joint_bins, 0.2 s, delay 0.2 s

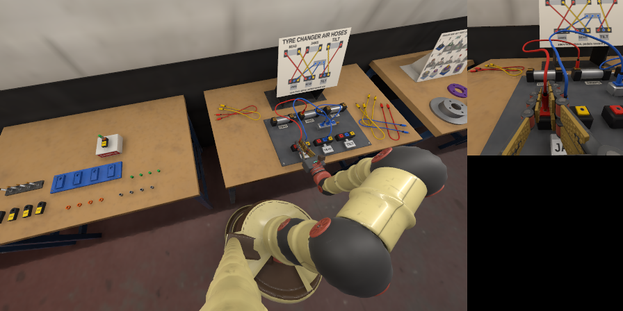R joints 39 -2 82 92 115 75 6, 530 -89 88, 89 41 -20, 42 -91 2, 11. Torso joints 256. Base. Camera 35 200 865, 41 8 -91, 18 -98 0

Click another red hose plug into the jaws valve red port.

128 132 130 124 129 129 126 0 128 128 128 128
